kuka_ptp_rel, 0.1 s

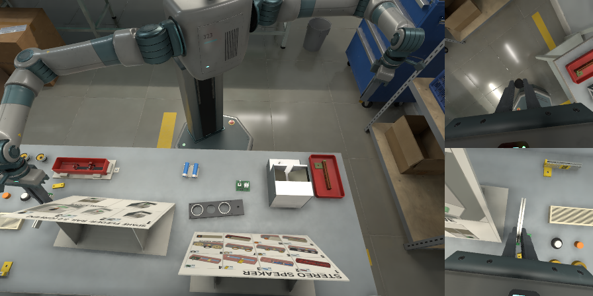R joints 103 118 -107 93 -100 70 -167, 256 -834 71, 21 -15 -97, -58 -81 -1, 12. L joints 81 72 -72 108 90 -100 69, 521 471 188, 0 0 -100, 54 -84 0, 24. Torso joints 670. Base. Camera 823 -392 919, -45 25 -86, 50 87 0

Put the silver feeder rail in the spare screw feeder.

R: PTP_REL {A1 -0.27, A2 0.78, A3 2.88, A4 1.25, A5 0.28, A6 2.71, A7 -0.21}
R: GRIP(0.0)
L: PTP_REL {A1 0.17, A2 -0.83, A3 -0.02, A4 -0.32, A5 -0.04, A6 -0.32, A7 -0.98}
L: GRIP(14.9)
SET_torso({t1 -1.2})
